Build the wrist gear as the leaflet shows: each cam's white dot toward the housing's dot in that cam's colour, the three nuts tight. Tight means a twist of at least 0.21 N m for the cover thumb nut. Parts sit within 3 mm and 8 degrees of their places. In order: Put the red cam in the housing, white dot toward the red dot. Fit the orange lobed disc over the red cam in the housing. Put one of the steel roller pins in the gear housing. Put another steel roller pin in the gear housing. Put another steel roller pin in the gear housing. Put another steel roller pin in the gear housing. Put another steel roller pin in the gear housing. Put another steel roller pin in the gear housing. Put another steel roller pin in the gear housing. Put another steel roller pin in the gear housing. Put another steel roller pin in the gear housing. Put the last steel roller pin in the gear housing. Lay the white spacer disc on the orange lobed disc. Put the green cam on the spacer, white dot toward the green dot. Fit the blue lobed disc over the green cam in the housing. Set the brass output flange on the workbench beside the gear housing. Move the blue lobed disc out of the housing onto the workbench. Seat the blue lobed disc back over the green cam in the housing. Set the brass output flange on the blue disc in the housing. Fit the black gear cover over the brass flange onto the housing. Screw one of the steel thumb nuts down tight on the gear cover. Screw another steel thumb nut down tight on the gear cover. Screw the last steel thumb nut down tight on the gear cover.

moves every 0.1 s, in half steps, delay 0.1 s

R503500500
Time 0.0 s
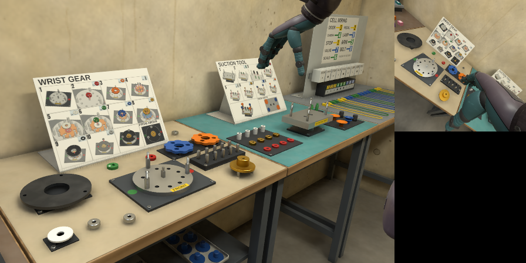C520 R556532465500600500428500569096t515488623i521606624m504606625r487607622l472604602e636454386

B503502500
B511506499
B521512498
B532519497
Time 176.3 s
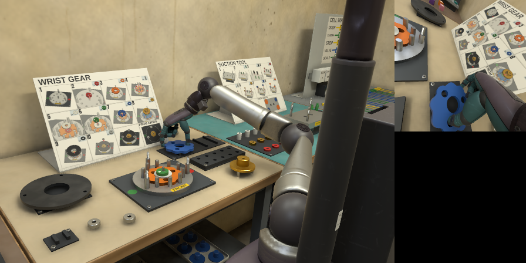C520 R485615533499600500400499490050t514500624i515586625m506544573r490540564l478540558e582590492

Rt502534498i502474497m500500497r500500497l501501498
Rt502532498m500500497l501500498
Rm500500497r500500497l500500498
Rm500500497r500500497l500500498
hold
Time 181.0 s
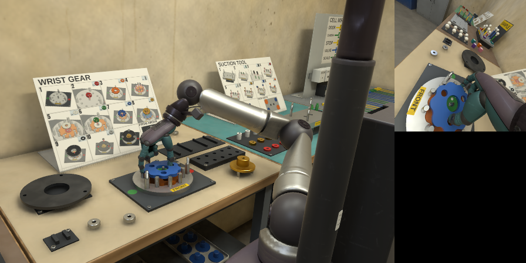C520 R476608470502600495413499451049t515502624i515587626m506545563r490543556l478542551e581586492

R501502499
R501506499
R501508499
R501510499
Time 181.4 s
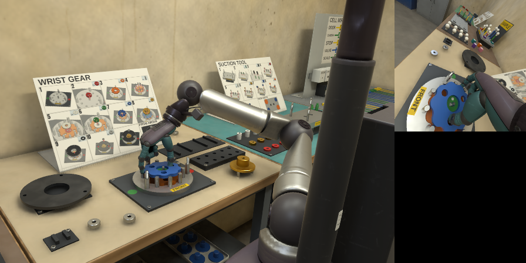C520 R476608470502600495413499451049t515502625i515587626m506545563r490543556l478542551e581587492

R501508499t501531497i502472496
hold
hold
hold
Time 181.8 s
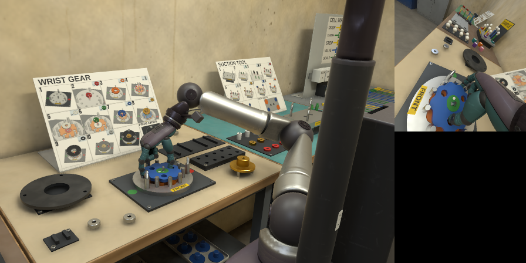C520 R477610470502600495413499451049t515502624i515587625m506545563r490543556l478542551e582587492

Rt501515500i501485499
Rt500499500i500499500
Rt500498500i500502500
Rt500496500i500504500
Rt500496500i500507500m500499503r500499502l500499501
Rt500496500m500499507r501497503l501498505
Rm500498507r500499505l500499503
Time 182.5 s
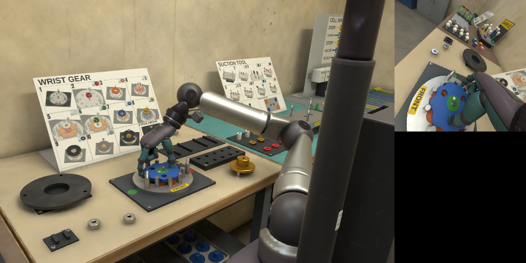C520 R477610470502600495413499451056t515498624i515594625m506544564r490542557l478541552e582587492

Rm500499507r500499503l501498506
R501498499t500498500m500500505r500501505
Rr500499505
R501486499t500497500m500501502l500500502
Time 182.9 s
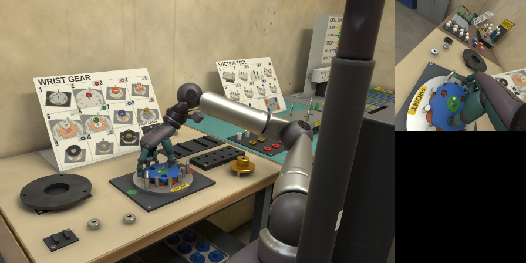C520 R476610470502600495413499451057t515497625i515596625m506543573r490541562l479539558e582587492

R501468499500502500500r500500502
R510448502501516499500t500497499r500500501
R524430507503536500500r500500501e537446475
R548434515503554500500t500494498e572442460
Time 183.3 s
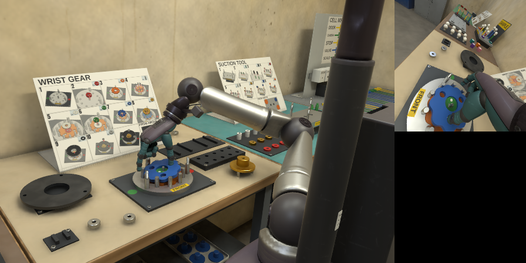C520 R477605470502600495411499455053t516502626i515596625m506544574r490540565l478539559e582585491

R575450525503564500500t499489498e604450446
R590476529503570500500t500500499e621458432
R599490532503570500500t500503500
R602498532503570500500
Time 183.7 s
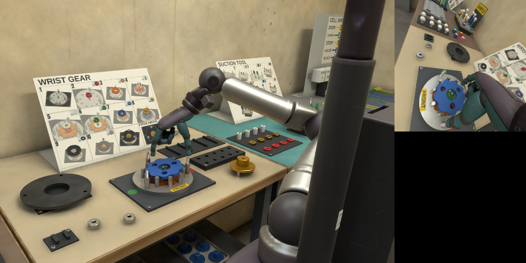C520 R488597474500600496401499490060t515495624i515596625m506544574r490540566l478539559e596576483

R603498533501570499500
R602500535501570499500e600472399
R602500532501570499500e589474396
R602500532501570499500e577474393
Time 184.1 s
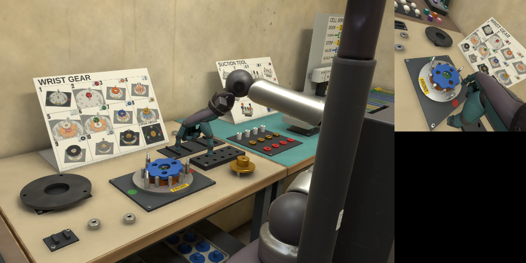C520 R505597480498600497405499530057t515498624i515596625m506544574r490540566l478539559e616570468

R600498533501570499500e566470390
R600500533503570497500e556482403
R600500533503570497500e546504427
R600500533501570496500e540524452
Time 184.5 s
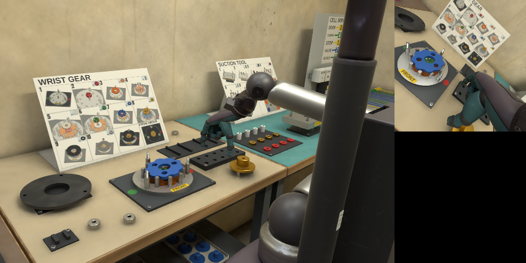C520 R522597486498600499424499565057t515498624i515596625m506544574r490540566l478539559e628567450

R602500535500570497500e534534469
R592510531500566497500e527536482
R576526526500558497500e521538493
R551530517501544496500e513528502
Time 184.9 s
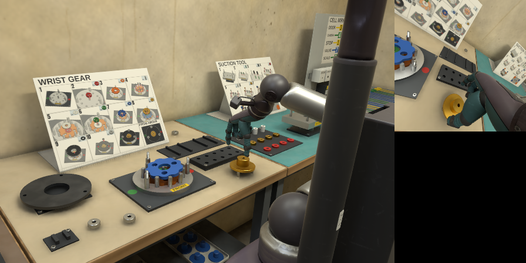C520 R538598492499600499455500589057t515498624i515596625m506544574r490540566l478539559e634571443

R527522510
hold
hold
R499502499500500500500
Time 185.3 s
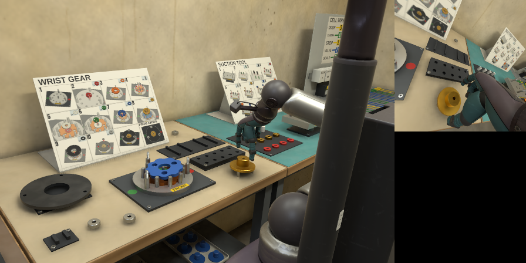C520 R543601494500600500469500595057t515498624i515596625m506544574r490540566l478539559e636575443

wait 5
R499500499
hold
hold
Ri501500500m500500501
Rt500498500i503503500m499501511
Rt500494500i505507500m499514535
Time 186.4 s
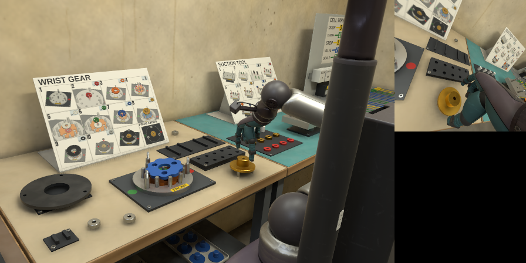C520 R543602493500600500469500595057t515498624i515596625m506544574r490540566l478539559e636575443

Rt500492500i506507500m499537547
Rt500493499i506506499m501557538
Rt500496499m501544517
Rm501527502
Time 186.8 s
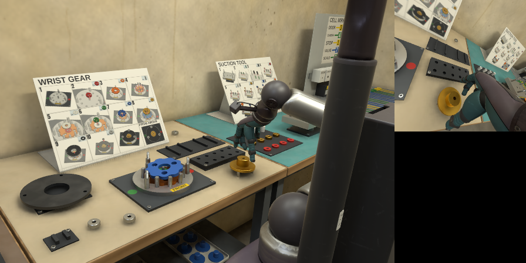C520 R543602493500600500469500595086t515489624i522604625m505577623r490540566l478539559e636575443

Rm501512499
hold
hold
hold
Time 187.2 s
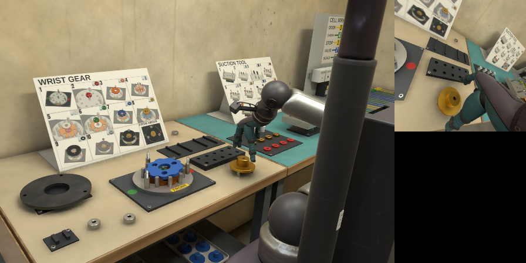C520 R543602493500600500469500595096t515488623i523604625m506605625r490540566l478539559e636575443

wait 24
R499506504t500508501i500496500m500494500e498510510
R499512507t500517501i500488500m500487500e498520518
R497522506m500487500e501532524
R497528503t500513500m500487500e501536524
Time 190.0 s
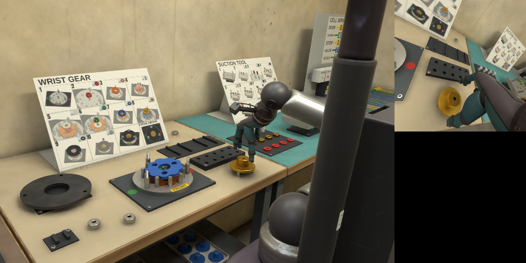C520 R543603494500600500469500595082t515499624i523595627m507597625r490540566l478539559e636577444

R499530499t500507500i501491499m500488500e504534516
R500528500i500498500m500499500
R499522499t500512500i500494501m500497500r500500499l501500499
R499514499t500503500i500495500m500496500r500500501l501500500
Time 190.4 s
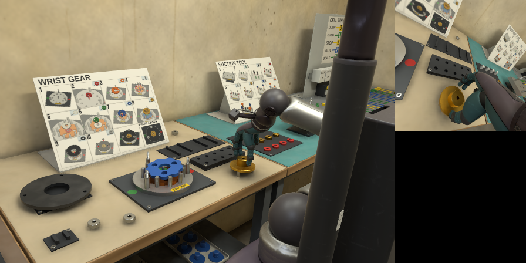C520 R543608494500600500469500595064t515509624i524588625m507587625r490540566l478539559e636582447

Rt500508500i500494500r500500499
Rt500497500i500497500r500500501l500500501
R500500500i500499500
hold
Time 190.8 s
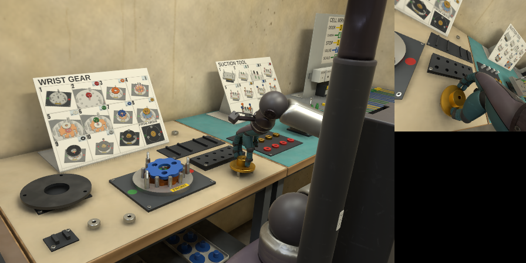C520 R543609494500600500469500595053t515514624i524582626m507582625r490540566l479539559e636583447

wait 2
Rt500505500i500495500m500495500
hold
Rt500505500i500495500m500495500
Rt500504500i500495500m500495500
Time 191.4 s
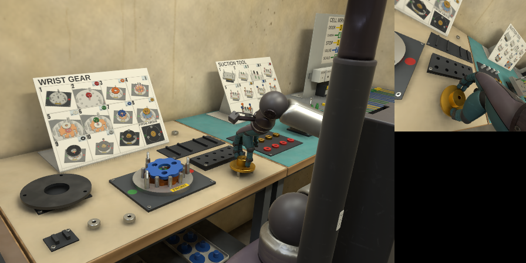C520 R543609495500600500469500595048t515515624i524578625m507579625r490540567l479539560e636583447

Rt500504500i500495500m500495500
Rt500504500i500495500m500495500
Rt500504500i500495500m500495500
Rt500504500i500495500m500495500
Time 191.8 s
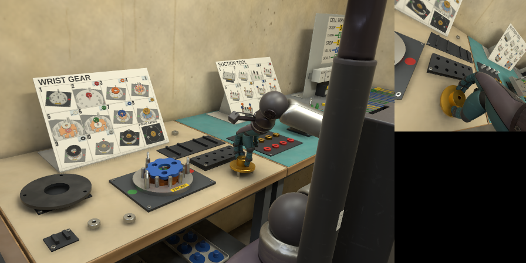C520 R543609495500600500469500595038t515519624i524572625m506573625r490540567l479539560e636583447

Rt500501500i500499500m500498500
Rt500509499i499496499m500497499r500500499l500500499
Rt501519496i499491498m499492497r500500497l500500497
Rt502526493i499487497m499489496l501500497
Rr500500497
Rt502526492i498485496m500487496r500500497l501501497
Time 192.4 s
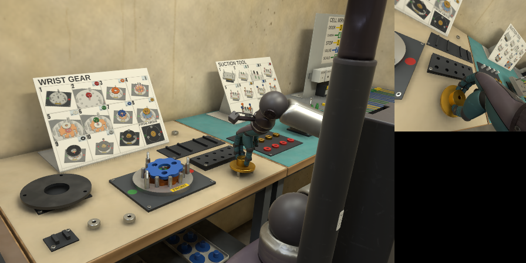C520 R543609494500600500469500595032t515523624i524570625m506570625r490540564l479539557e636583447

Rr500500497
Rr500500497
Rr500500497l500500498
hold
R499496499r500501497l500500498
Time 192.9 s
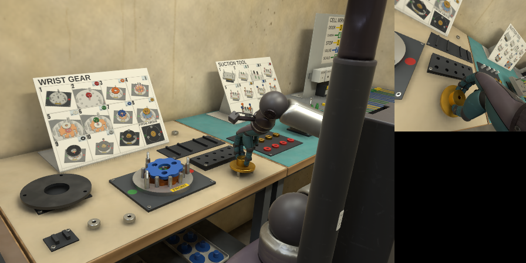C520 R543609494500600500469500595031t515523624i524569625m506569625r490540560l479540554e636583447

R499480499500496500500
R499458499500492500500
R494424497500484500500r499501499l500501499
R486400494500478500500e481472518
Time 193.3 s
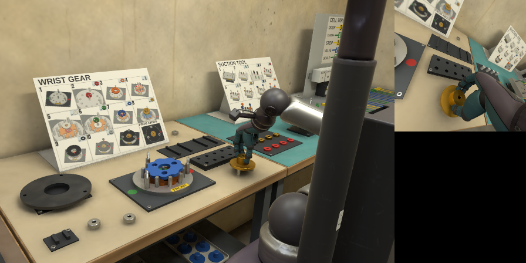C520 R543606495500600500466500594031t515523624i524569625m506569625r490541557l479540552e636582447

R462392484500472500500e467462535
R434402473500470500500r500501499l500501499e453454549
R403434461500468500500
R383464452500468500500
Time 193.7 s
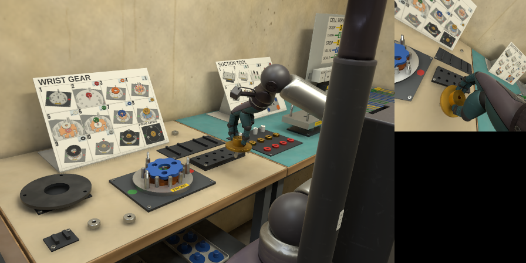C520 R536590492500600500452500588031t515523624i524569625m506569625r490542556l478542551e632577452

R372486449500466500500e424454566
R369494447501466501500e417456564
R368496445501466501500e410458563
R368496445501468501500e405456557
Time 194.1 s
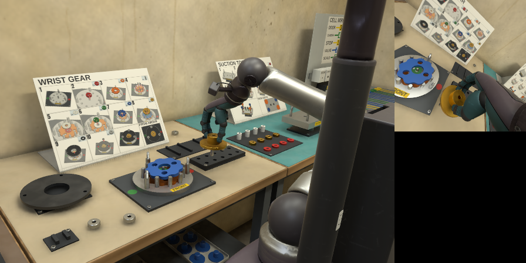C520 R515587484500600500436500577031t515523624i524569625m506569625r490542556l478542551e619568462

R368496445500468500500e396458554
R370498448499468501500
R382510451499468501500
R400524458500472503500
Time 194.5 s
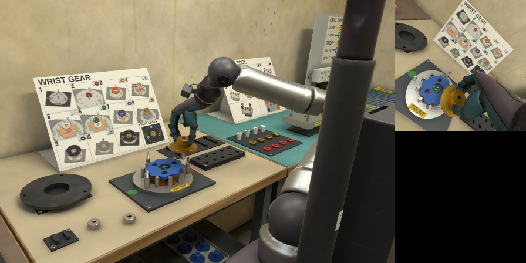C520 R493588475500600500423500564031t515523624i524569625m506569625r490542556l478542551e603561472

R432540471501478501500e447506532
R463548483501482501500e473518527
R487538493
R497520497
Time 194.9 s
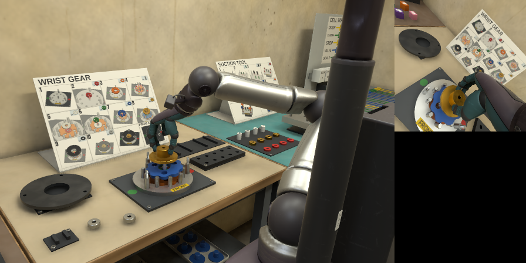C520 R482595471500600500415500553031t515523624i524569625m506569625r490542556l478542551e592560477

hold
hold
hold
R506502503491500506500
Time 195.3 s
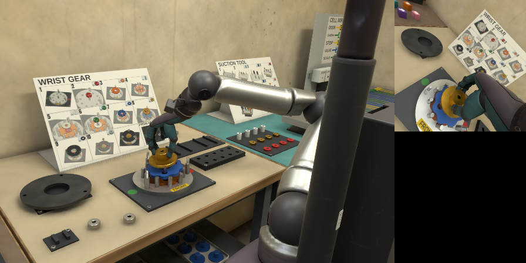C520 R481596470500600500415500552031t515523624i524570626m506569625r490542556l478542551e591561478

R507502504486500511500
R510502507480498517500
R511502506480498517500
R510504504484500513500
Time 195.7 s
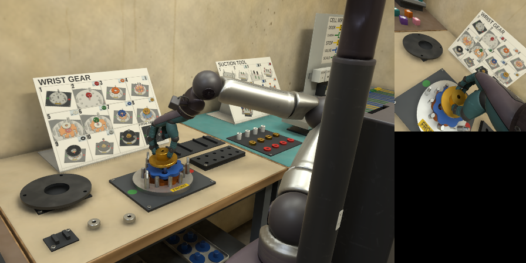C520 R482596471494600493414499552031t516523624i524570626m506569625r490542556l478542551e594565479

R506508503
hold
R503506500499500501500
hold
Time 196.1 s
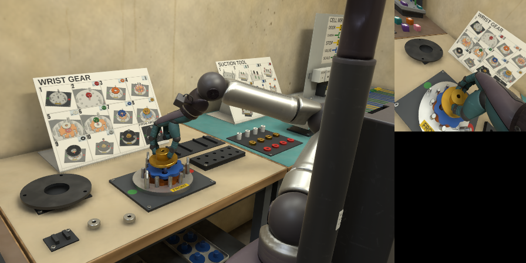C520 R482596471490599488414498552031t517524624i525570626m506569625r490542556l478542551e597569480

hold
hold
R504486501
R507466501e499496499
R523444506499500501500e509498494
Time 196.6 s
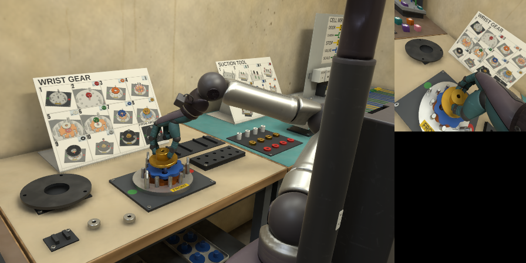C520 R482596471490599487414498551031t516523624i525570626m506569625r490542556l478542551e597570480

R544432510497500503500e526506489
R579444518496500504500e560530481
R609466525494500506500e586556474
R630486532491500506500e601580468
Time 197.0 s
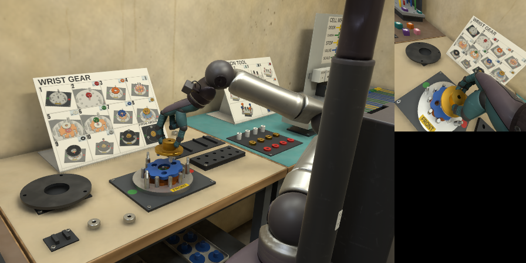C520 R488587473489598486414498552031t515524624i525570626m506570625r490542556l478542551e601571479

R637492534491500506500e601588463
R640496534491500506500e594590456
R638500532491500506500e584588451
R630516532491500506500
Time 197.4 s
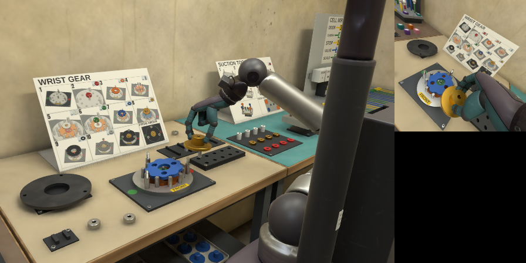C520 R510586478485597482415497552031t515524624i524570626m506570625r490542556l478542551e617584473

R616538529493498504500
R583566519493498504500
R552584510493500504500
R524586504494500503500e520586475
